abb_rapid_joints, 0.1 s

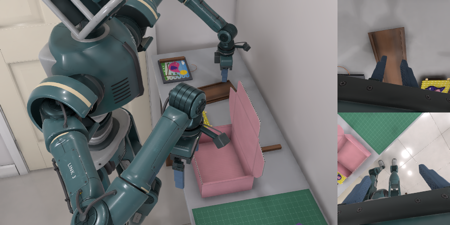R joints 83 51 -58 122 -79 115 -108, 362 -207 386, 0 0 -100, 0 -100 0, 110. L joints 72 92 -106 102 83 -57 29, 305 507 97, 0 0 -100, 29 -96 0, 32. Torso joints 504. Base. Camera 535 -783 1141, -25 67 -69, 95 32 -3
T_ROB_R: MoveAbsJ [83.1,50.6,-57.9,121.5,-79.2,115.0,-107.9], vmax, fine, tool0;
T_ROB_R: g_MoveTo 110.0;
T_ROB_L: MoveAbsJ [71.8,91.9,-105.7,101.9,82.6,-56.8,28.7], vmax, fine, tool0;
T_ROB_L: g_MoveTo 32.1;
Set_torso [503.8];
Set_base [0.0,0.0,0.0];

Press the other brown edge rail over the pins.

T_ROB_R: MoveAbsJ [83.0,50.6,-57.9,121.5,-79.2,115.0,-108.0], vmax, fine, tool0;
T_ROB_L: MoveAbsJ [71.9,91.9,-105.7,101.9,82.5,-56.9,28.8], vmax, fine, tool0;
Set_base [-8.0,-1.8,-6.0];
